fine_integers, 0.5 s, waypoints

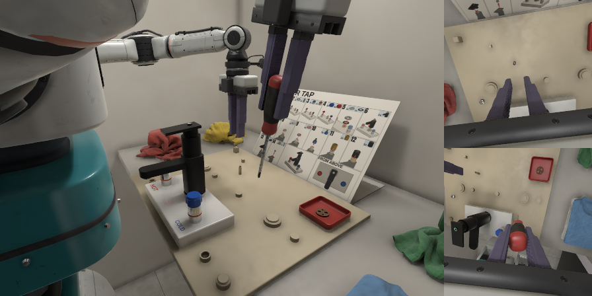R 395 -111 303, 0 21 -98, 0 -98 -21, 29. L 513 161 168, -1 0 -100, 0 -100 0, 26. Base. Camera 117 -397 382, 49 79 -36, 85 -53 -2
39521,-11147,30267,-29284,-32,25,2862,51288,16052,16806,31397,-45,-91,2608,0,0,0

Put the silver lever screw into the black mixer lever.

39521,-11153,30283,-29278,-33,33,32,53523,16658,8509,31391,-47,-8,2608,-16,4,2
